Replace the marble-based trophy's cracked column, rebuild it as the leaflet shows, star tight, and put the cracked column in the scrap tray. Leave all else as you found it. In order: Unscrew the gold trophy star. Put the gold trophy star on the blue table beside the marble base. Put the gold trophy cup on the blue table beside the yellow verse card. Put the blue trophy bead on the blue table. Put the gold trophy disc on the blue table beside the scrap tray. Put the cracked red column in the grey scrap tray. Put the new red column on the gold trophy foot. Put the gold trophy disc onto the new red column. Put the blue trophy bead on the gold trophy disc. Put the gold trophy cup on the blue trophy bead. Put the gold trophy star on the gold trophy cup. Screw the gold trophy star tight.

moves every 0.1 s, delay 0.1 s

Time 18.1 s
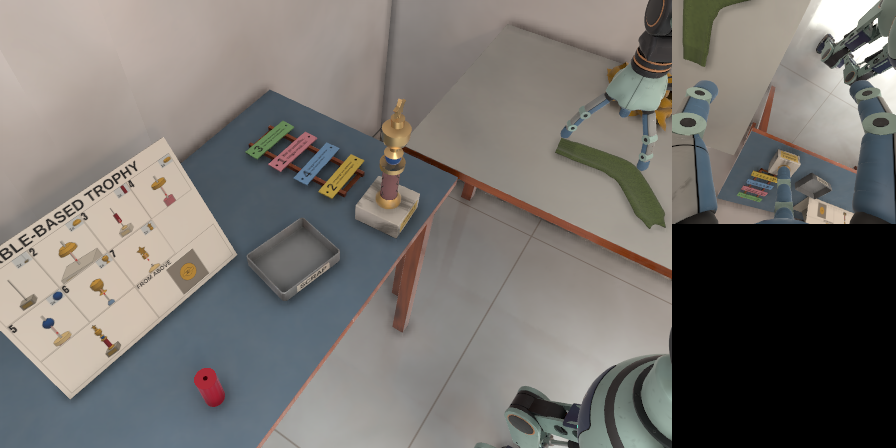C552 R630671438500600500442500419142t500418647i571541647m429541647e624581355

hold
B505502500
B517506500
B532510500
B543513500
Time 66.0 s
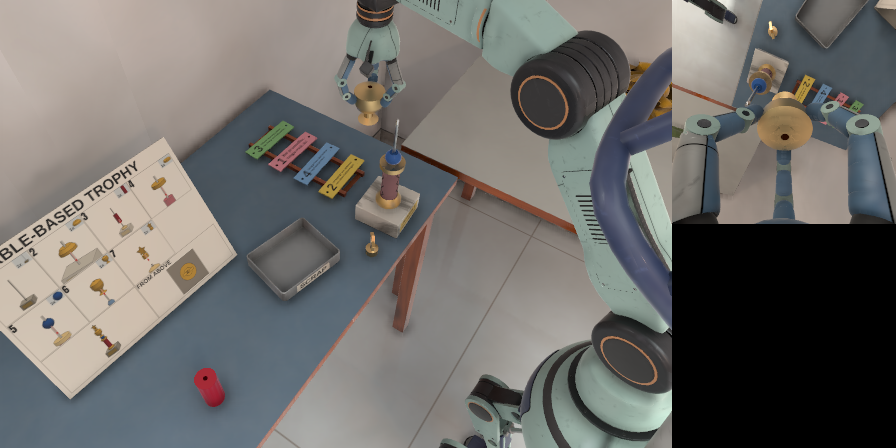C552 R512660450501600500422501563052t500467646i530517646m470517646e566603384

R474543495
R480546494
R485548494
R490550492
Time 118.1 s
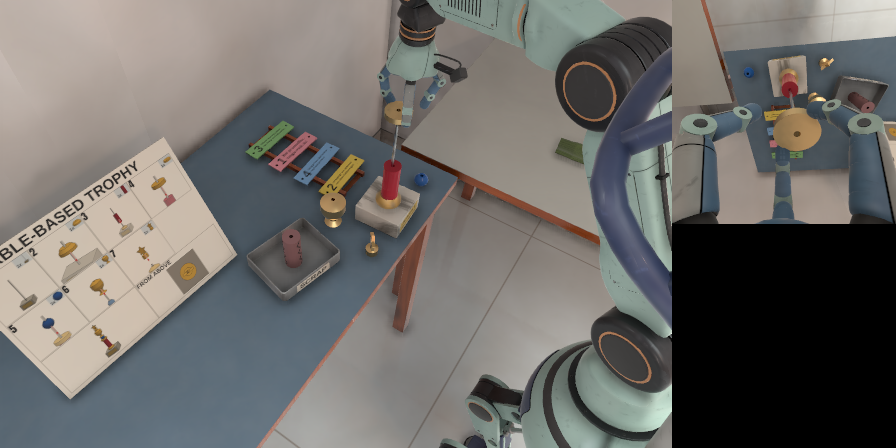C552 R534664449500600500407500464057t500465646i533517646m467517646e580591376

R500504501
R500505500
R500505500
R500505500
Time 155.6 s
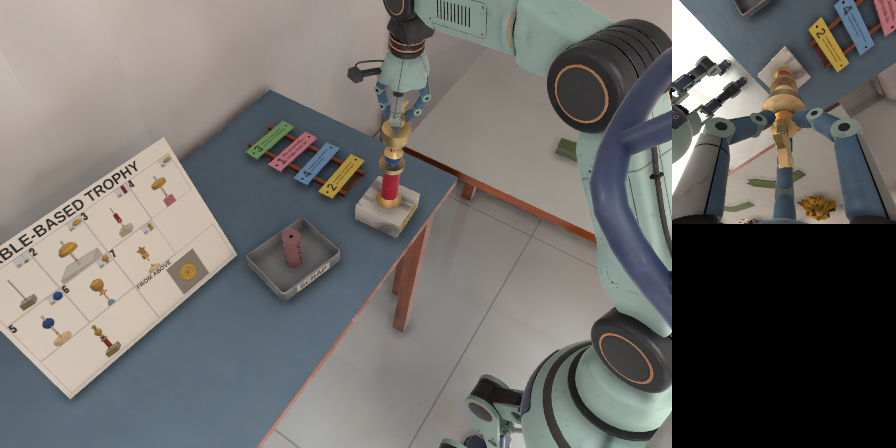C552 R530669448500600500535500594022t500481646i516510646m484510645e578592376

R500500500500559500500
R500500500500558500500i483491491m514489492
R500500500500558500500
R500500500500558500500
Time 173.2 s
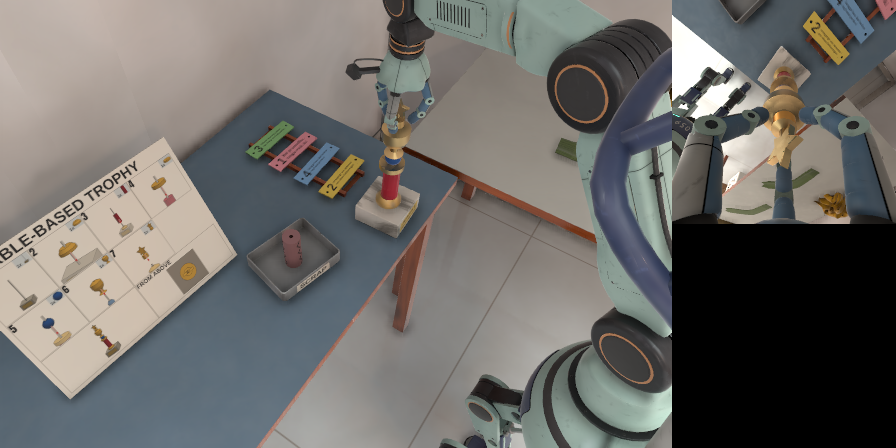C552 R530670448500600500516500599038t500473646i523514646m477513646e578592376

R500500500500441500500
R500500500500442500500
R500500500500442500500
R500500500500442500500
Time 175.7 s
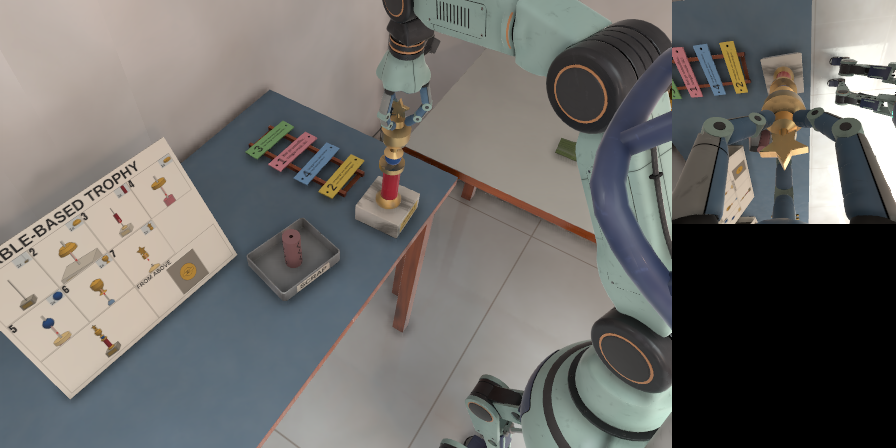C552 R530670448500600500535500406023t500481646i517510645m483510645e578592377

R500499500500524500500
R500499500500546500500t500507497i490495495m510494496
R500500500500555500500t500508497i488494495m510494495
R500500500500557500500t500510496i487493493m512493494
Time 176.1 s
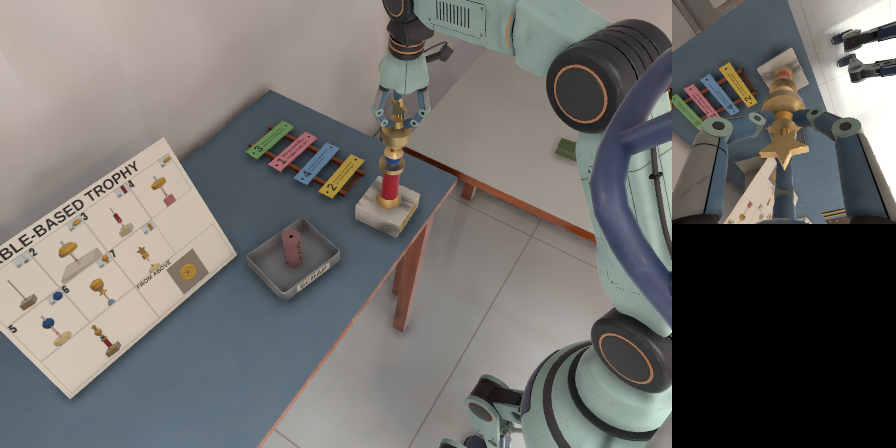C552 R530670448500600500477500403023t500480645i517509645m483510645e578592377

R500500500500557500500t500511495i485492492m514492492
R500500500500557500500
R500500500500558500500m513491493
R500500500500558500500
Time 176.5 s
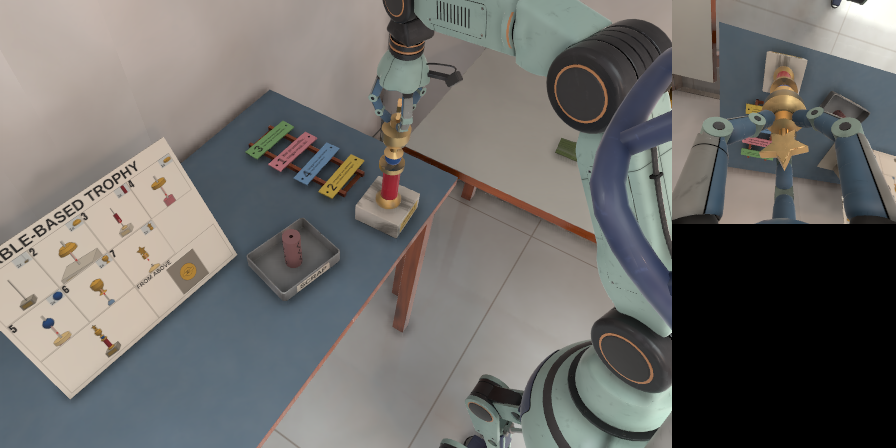C552 R530670448500600500411500455022t500480645i517509645m484510645e578592376

R500500500500557500500
R501500500500557500500
R501500500500557500500
R500500500500557500500
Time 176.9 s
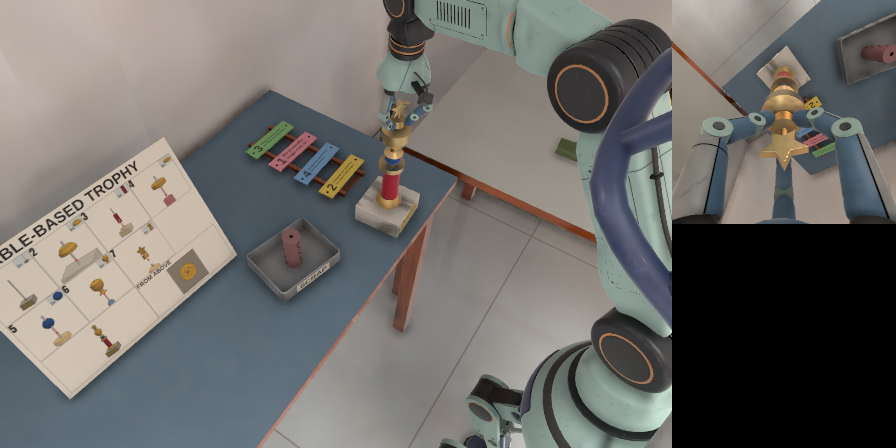C552 R530670448500600500408500539022t500481645i517509645m483509645e578592376

R500500500500558500500
R500500500500557500500
R500500500500557500500
R500500500500557500500
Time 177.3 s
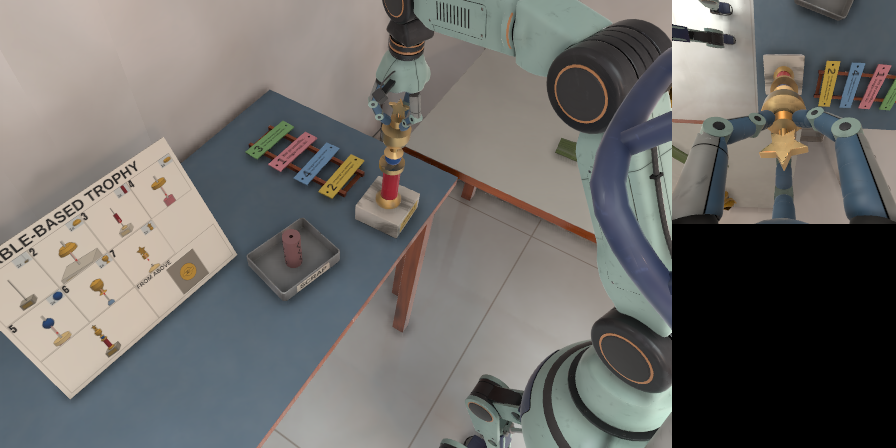C552 R530670448500600500471500596022t500480645i517509645m484509645e578592376

R500500500500558500500
R500500500500555500500
R500500500500548500500
R500500500500540500500
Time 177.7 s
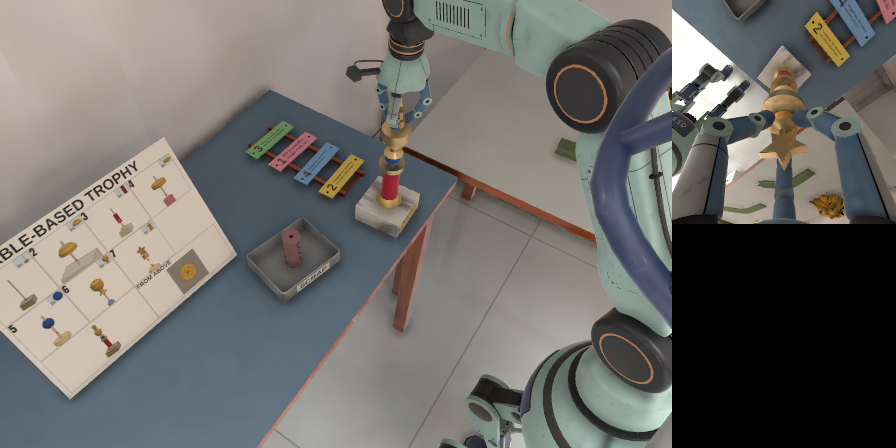C552 R530670448501600500550500587022t500480645i517508645m484510645e578592377

R500499500500536500500
R499499500500535500500i484494492m511489493
R499500500501535500500
R500500500501535500500i483496493m510486493
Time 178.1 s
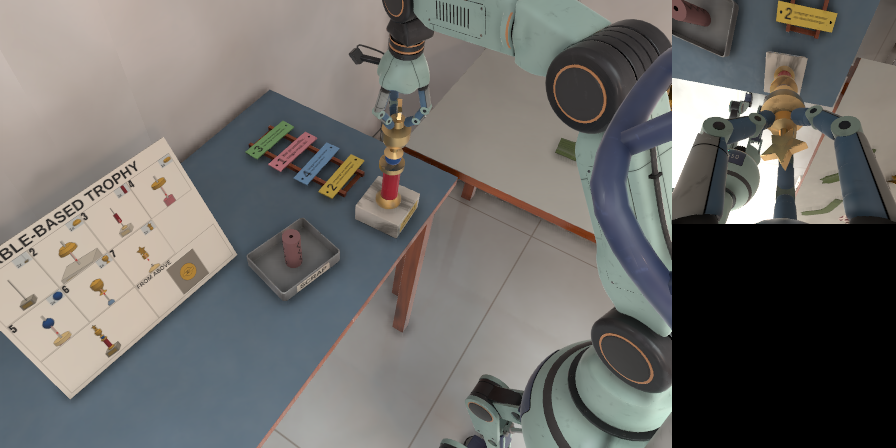C552 R530670448500600500587500549022t500481645i518507645m485512645e578592377

R500499500500536500500
R500499500500534500500i482498493m509485493
R500500500500525500500
R500500500500517500500i482500492m509483492
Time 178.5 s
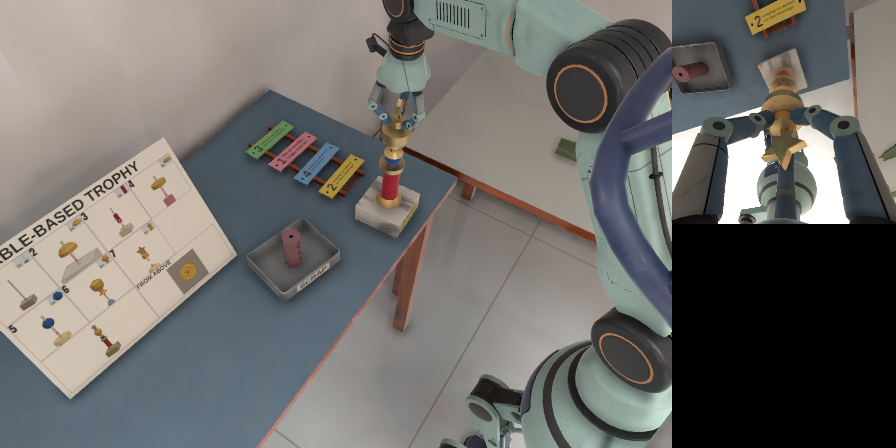C552 R530670448500600500600500504022t500481645i518506645m486512645e578592377

R500500500500500500500
Rm508482492
hold
Ri482501492m508482492
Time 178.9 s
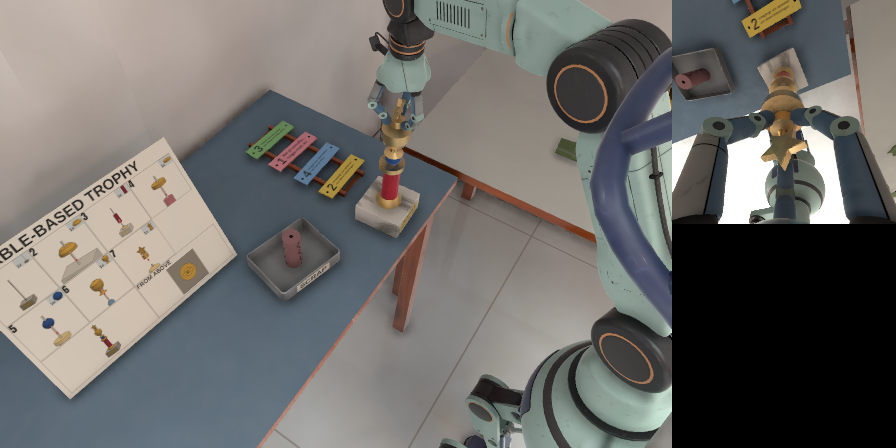C552 R530670448500600500600500505022t500480645i517506645m485511645e578592377

hold
Rt501510496i483499493m509484492
Rt500505498i492499497m505493497
Rt500499500i501500500m500500501
Rt500498500i502501500m498501500
Rt500496500i503503500m496501500
Rt500488500i510509500m488505500
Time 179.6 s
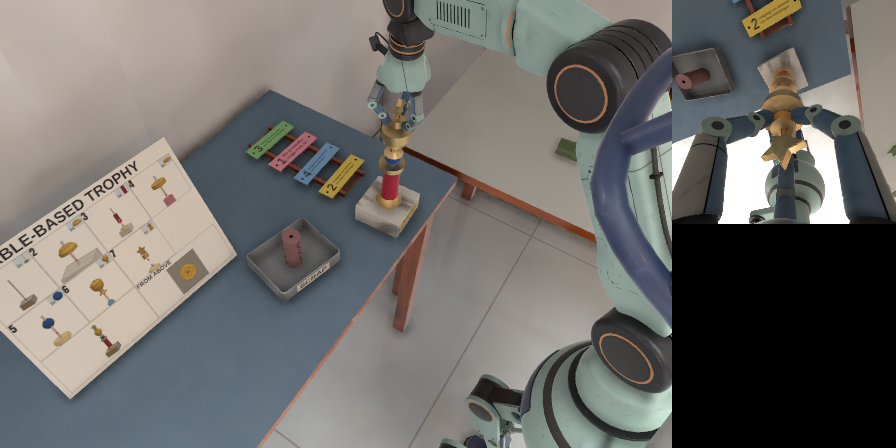C552 R530670448500600500600500504026t500478646i520506645m484513646e578592377

Rt500479501i519515501m478510501
Ri516512501m482508501
hold
hold
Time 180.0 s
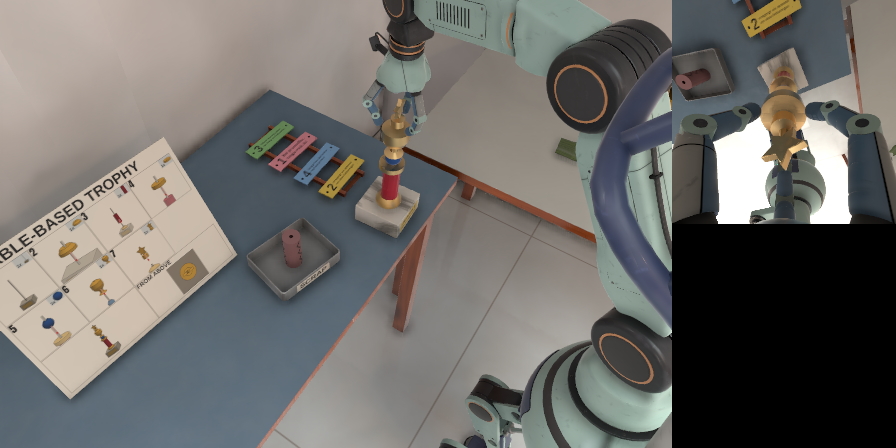C552 R530670448500600500600500504065t500459646i535519646m465521646e578592377

hold
R500496500
R500490500
R500479500
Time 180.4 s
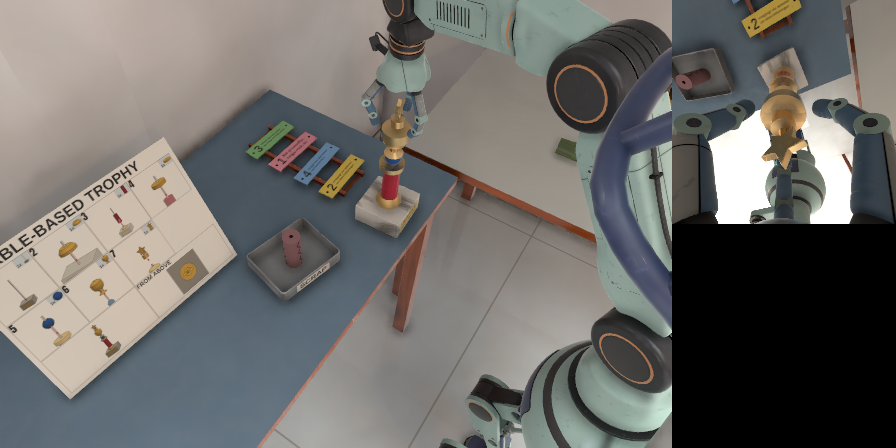C552 R530669448500600500600500504070t500457647i537521646m463521646e578592376

R500467499
R505463493
R511466484
R518474475
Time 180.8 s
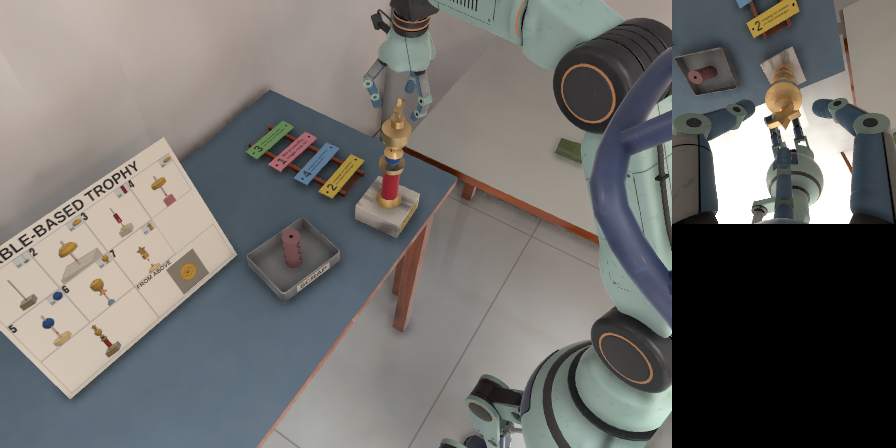C552 R532655446500600500600500504070t500457647i537521646m463521646e581589372

R524486467
R526492464
R524494466
R519495473
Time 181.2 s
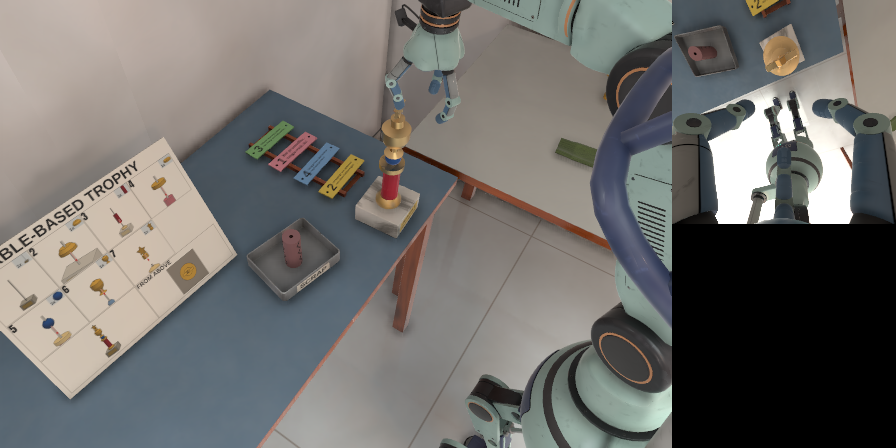C552 R542648431500600500600500504070t500457647i537521646m463521646e591580357

R512497482
R506499491
R502500497
hold
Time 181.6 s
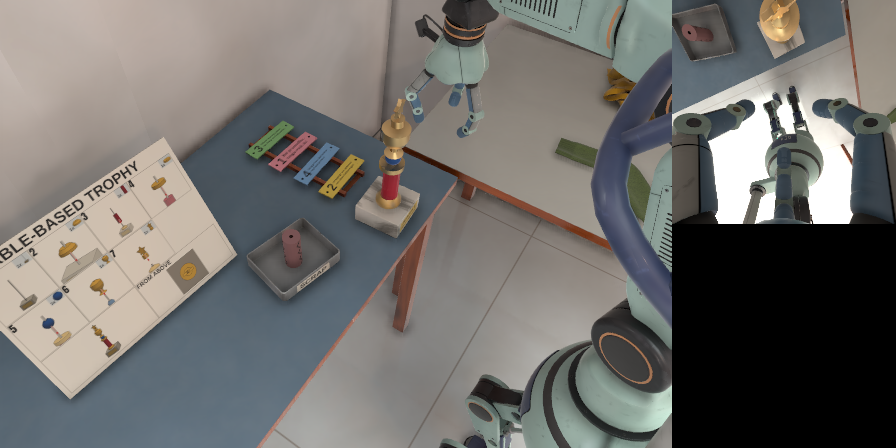C552 R547647424500600500600500504070t500457647i537521646m463521646e594579352

hold
R500500500
hold
hold
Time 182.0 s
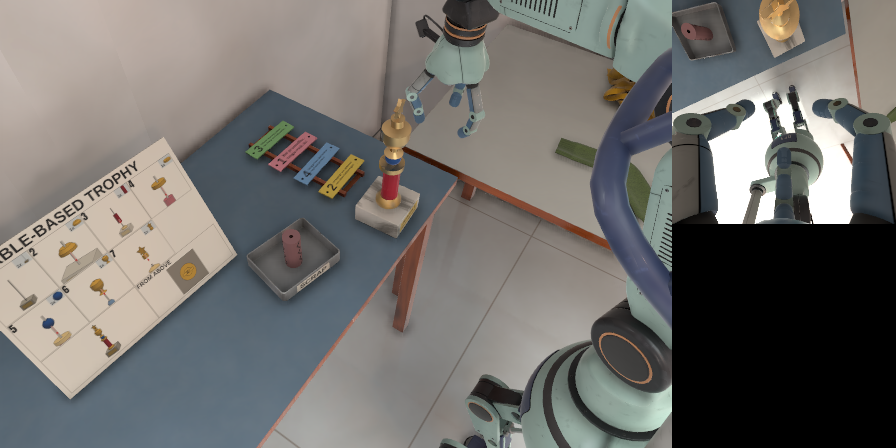C552 R547647424500600500600500504070t500457647i537521646m463521646e594579352

hold
hold
hold
hold
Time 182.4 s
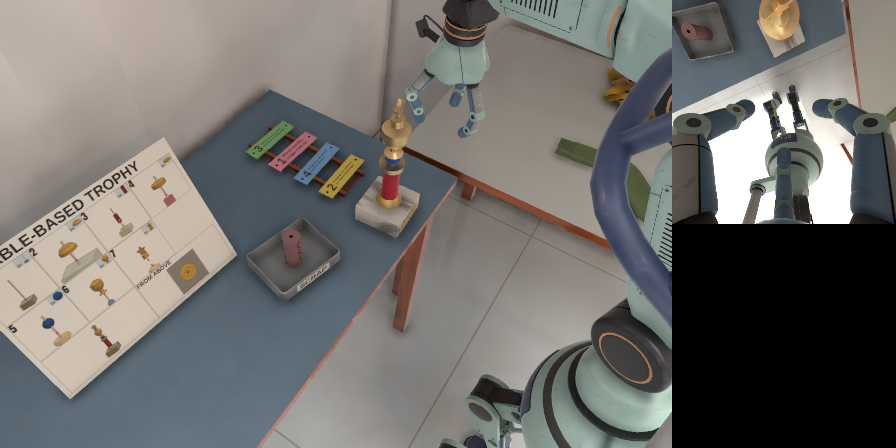C552 R547647424500600500600500504070t500457647i537521646m463521646e594579352

done
